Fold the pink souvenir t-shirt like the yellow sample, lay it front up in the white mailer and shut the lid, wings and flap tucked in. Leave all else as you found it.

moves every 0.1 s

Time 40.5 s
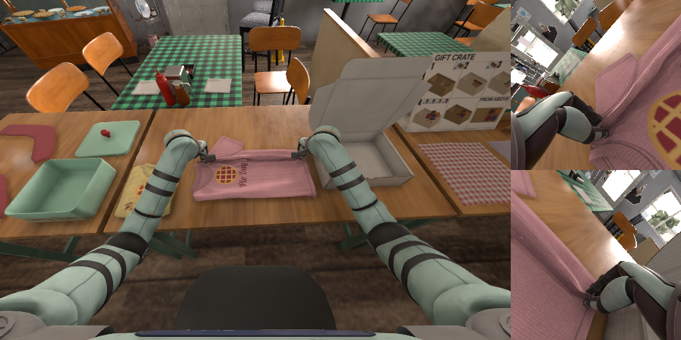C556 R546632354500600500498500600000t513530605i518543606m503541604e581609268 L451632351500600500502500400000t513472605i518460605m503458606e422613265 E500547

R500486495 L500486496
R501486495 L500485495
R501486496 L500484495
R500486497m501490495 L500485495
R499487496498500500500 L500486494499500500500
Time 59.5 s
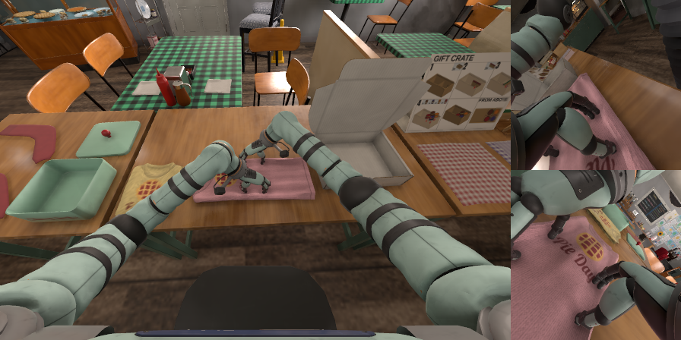C555 R498633347500600500400500497053t512505604i518571605m503570605e562592290 L500633317501600500400501497050t512493605i518431606m503430605e422607274 E500547

Rt500505500i500495500m500495500 Lt500496500i500505500m500505500
Rt500506500m500495500 Lt500495500i500505500m500505500
Ri500495500m500495500 Li500505500m500505500
Rt500506500i500495500m500495500 Lt501495500i500505500m500505500
Ri500495500m500495500 Lt501495500i500506500m500505500
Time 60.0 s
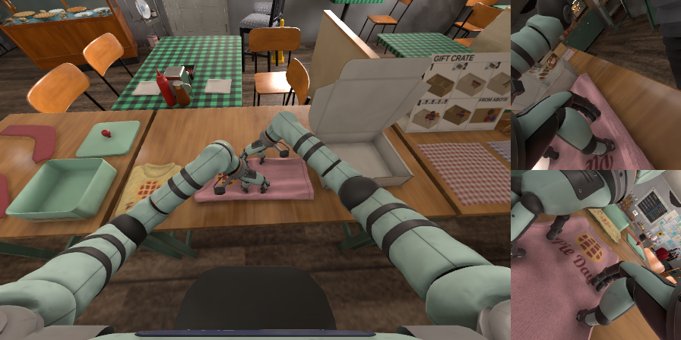C555 R498633347499600500400499497043t512510604i518566605m503565605e562592290 L500633317501600500400501497042t512490605i518436606m503436605e422607274 E500547

Rt501505500i500495500m500495500 L499501500i500506500m500505500
Rt501505500i500495500m500496500 L499502500t500495500i500506500m500505500
Ri500495500m500496500 Lt500495500i500507500m500505500
Rt500505500i500495500m500496500 Lt500495500i500507500m500505500
Ri500494500m500496500 Lt500495500i500507499m500505500
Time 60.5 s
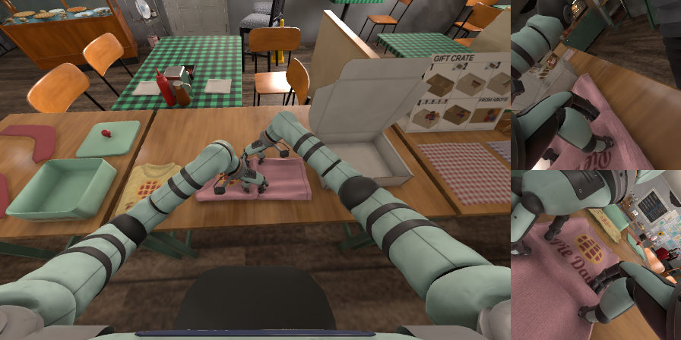C555 R498633347500600500400500497032t513514604i518560605m503559605e562592290 L500633317501600500400501497030t512485605i518443606m504443605e422607275 E500547

Rt500505500i500494500m500496500 Lt500494500i500508499m500505500
R501503499t500505500i500494500m500496500 Lt500494500m500505500
Rt500505500i500494499m500496500 Lt500493500i500505500m500505500
R501502499t500505500i500493499m500496500 Lt501493500i500505500m500505500
Rt500505500i500494500m500496501 Lt501492499i500505500m500505500
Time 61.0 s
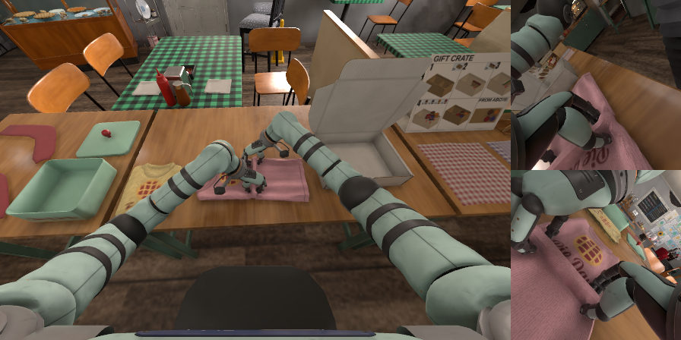C555 R498633347500600500400500497021t512519605i518553605m503552605e562592291 L500633317501600500400501497017t512480605i518451606m504450605e422607275 E500547

Rt501506500m500496501 Lt501492499i500506500m500505500
Rt501506500i500495500m500496500 Lt500493499i500506499m500505500
Rt500506500i500493500m500495500 L499502499t500494500i500507499m500505500
Rt500506500i500493500m500495500 Lt500498500i500507498m500506500
Rt500507500i500492499m500495500 Lm500506499
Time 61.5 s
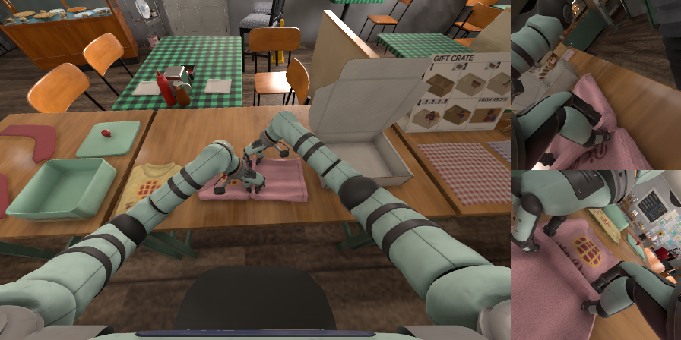C555 R498633347500600500400500497010t512524605i518547607m503547606e562592291 L500633317501600500400501497007t512476605i518457606m503456606e422607275 E500547

Ri500491497m500494499 L499502500t501490497i499505498m500503498
Rt500503499m500494499 L499502500t503477493i498511495m500506496
Rm500494499 Lt504468487i497517491m501509495
Rt501508498i499499499m500499499 Lt504466485i497519490m501510495
Rt501517496i499495498m501498498 Lm501510494
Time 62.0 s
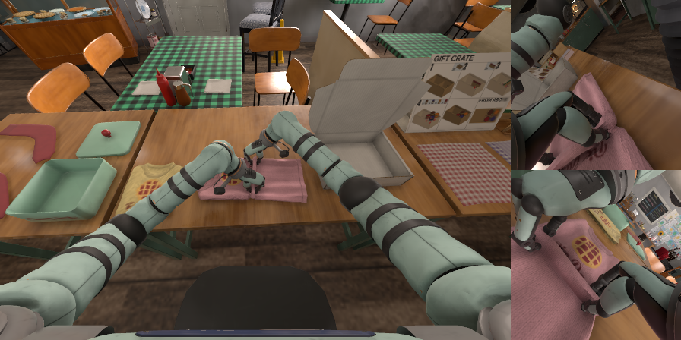C555 R498633347500600500400500497006t512523605i518542605m503542605e562592291 L500633317501600500400501497003t512474605i518459605m505458605e422607275 E500547

Rt502527491i498488494m501495496
Rt504535484i497481490m501490494 Lt504466484i497520489
Rt504535483i497480489 Li497521489m502511494
Rt504534484
R500501499 L500501500t505465484
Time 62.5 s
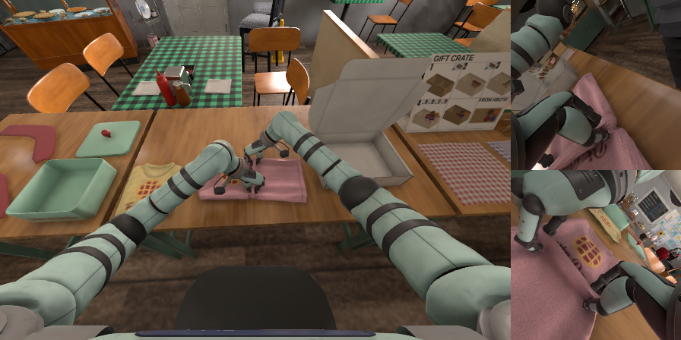C555 R498633347500600500400500497003t512527605i518542605m503543605e562592291 L500633317501600500400501497003t512475605i518460605m503458605e422607275 E500547

R500500499500499500500 L499500500
R500498499 L499498499
R500495499 L500495499m501512494
R499492499 L500492499
R499490499 L500490499i497521488
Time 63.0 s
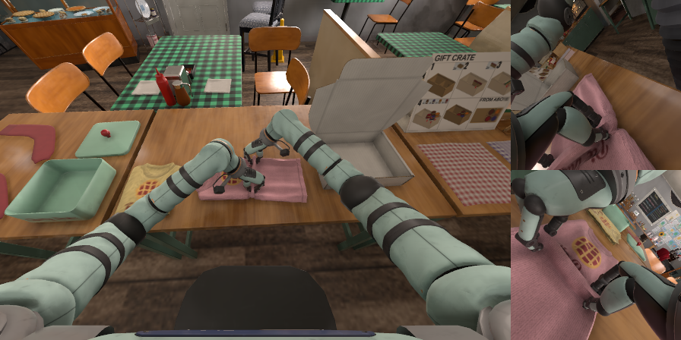C556 R498631347500600500400500496003t512527605i518542605m503543605e563591290 L500631316501600500400501497003t512474605i518460605m503458606e421606275 E500547

R500489498 L501489499t505464483m501512493
R500488498 L502488500
R499487499 L502486500
R498486499 L501486499
R498486499 L501486499
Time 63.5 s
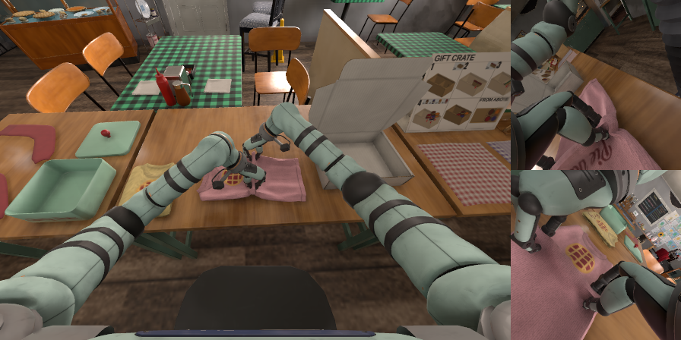C556 R498625347500600500400500496003t512527605i518542605m503543605e563589292 L500625317501600500400501497003t512474605i518460605m503458606e421603278 E500547

R499485499 L501486499
R500484500 L501486498499500500500
R500484500 L501485498
R500484499 L500484499
R500483499 L500483500e501494506
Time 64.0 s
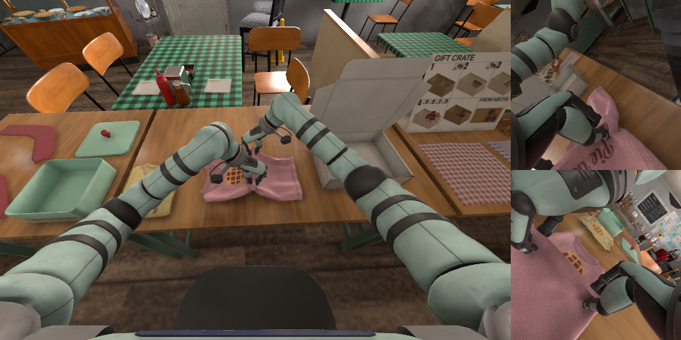C556 R497617347500600500400500496003t512527605i518542605m503543605e564585293 L501617317501600499400501497003t512474605i518460605m503458606e420599282 E500547

R500482499 L500483500
R501481499 L501482500
R501480500 L501480500
R500479500 L501479500
R500479500 L500478500
